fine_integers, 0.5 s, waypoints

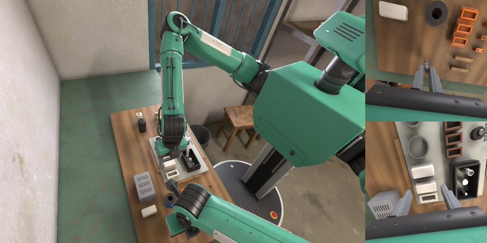R 539 -172 78, 0 -1 -100, -99 14 0, 64. L 620 65 78, 0 0 -100, -99 14 0, 12. Base. Camera 764 166 725, -43 -55 -71, -85 52 11
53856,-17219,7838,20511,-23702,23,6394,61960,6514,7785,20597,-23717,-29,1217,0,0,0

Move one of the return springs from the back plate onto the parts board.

53836,-17156,7012,20529,-23726,11,6394,62059,6702,7168,20616,-23736,-10,829,5,-1,2
